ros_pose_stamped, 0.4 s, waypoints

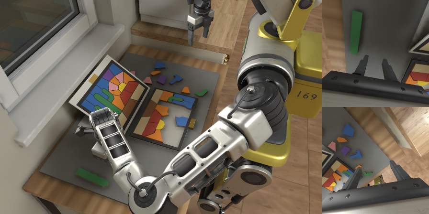R 300 -329 201, 0 0 -100, -50 -87 0, 81. L 433 268 70, 0 -1 -100, -8 -100 1, 40. Base. Camera 132 637 839, 22 -63 -75, -94 -33 0
right_pose: {position: {x: 0.2999, y: -0.3290, z: 0.2010}, orientation: {x: -0.966, y: 0.260, z: 0.002, w: 0.001}}
right_gripper: {position: 0.0810}
left_pose: {position: {x: 0.4326, y: 0.2679, z: 0.0702}, orientation: {x: 0.999, y: -0.038, z: 0.000, w: 0.003}}
left_gripper: {position: 0.0401}
base: {forward: 0.0000, left: 0.0000, turn_left: 0.000}

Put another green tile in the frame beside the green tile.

right_pose: {position: {x: 0.2999, y: -0.3291, z: 0.2012}, orientation: {x: -0.966, y: 0.260, z: 0.002, w: 0.001}}
left_pose: {position: {x: 0.4861, y: 0.3340, z: 0.0504}, orientation: {x: 0.999, y: -0.046, z: 0.002, w: 0.002}}
base: {forward: -0.0001, left: 0.0000, turn_left: 0.000}
